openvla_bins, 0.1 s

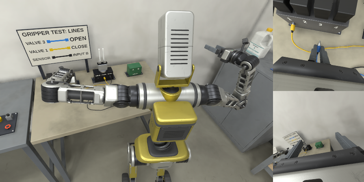R 431 -248 913, -56 -54 63, 80 -14 59, 110. L -488 -22 1140, -29 40 87, 93 -10 36, 11. Base. Camera 860, 7 -73 -68

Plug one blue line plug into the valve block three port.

128 128 128 128 128 128 255 126 128 132 128 128 128 0 128 128 128
